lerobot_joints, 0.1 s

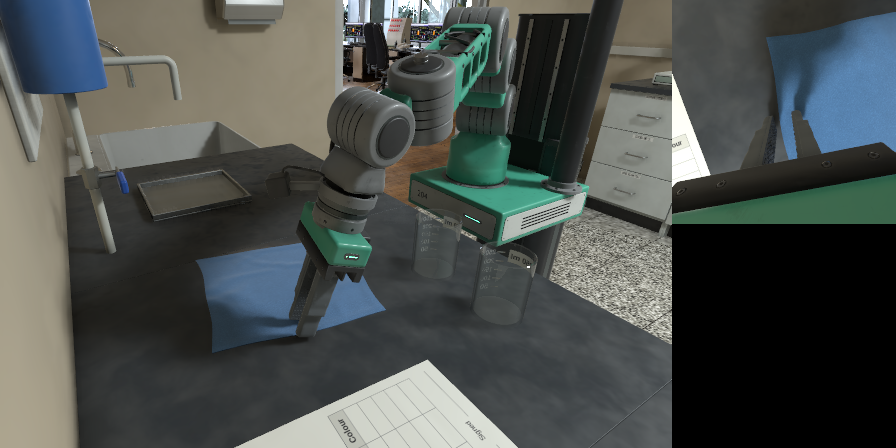R joints -32 48 10 50 27 58 17, 684 277 21, 29 -10 -95, -17 -98 5, 23. Torso joints 499. Camera 874 673 375, -46 -77 -44, -86 52 0
{"j1.pos": -32.2, "j2.pos": 48.1, "j3.pos": 9.6, "j4.pos": 49.8, "j5.pos": 27.1, "j6.pos": 57.9, "j7.pos": 16.9, "grip.pos": 21, "t1.pos": 498.8}

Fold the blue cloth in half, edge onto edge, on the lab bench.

{"j1.pos": -32.1, "j2.pos": 48.1, "j3.pos": 10.2, "j4.pos": 50.2, "j5.pos": 26.3, "j6.pos": 57.0, "j7.pos": 17.7, "grip.pos": 21, "t1.pos": 498.8}
